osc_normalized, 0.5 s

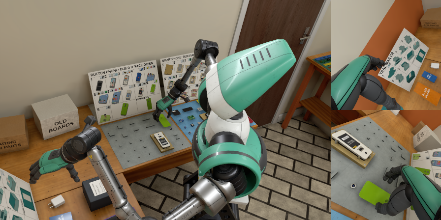R 239 -540 861, -1 2 -100, 83 56 0, 59, tips 15 11 124, 24 84 125, 6 85 125, -10 40 66, -21 39 60. L 530 276 1293, 0 0 -100, -100 0 0, 96, tips 15 12 123, 21 -106 124, 4 -106 125, -13 -107 122, -28 -104 102. Base. Camera 237 854 2098, 0 -76 -64, -99 -8 11

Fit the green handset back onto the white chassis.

[-0.002, -0.051, -0.038, -0.006, -0.008, 0.000, -0.12, -0.003, -0.003, 0.000, -0.006, 0.002, 0.000, 0.000, -0.029, 0.000, 0.000, -0.001, 0.002, 0.005, 0.000, -0.002, 0.000, 0.000, 0.000, 0.000, 0.000, 0.000, -1.00, 0.000, 0.000, 0.000, 0.000, 0.000, 0.000, 0.000, 0.000, 0.000, 0.000, 0.000, 0.000, 0.000, 0.000, 0.000, 0.000, 0.000, 0.000]
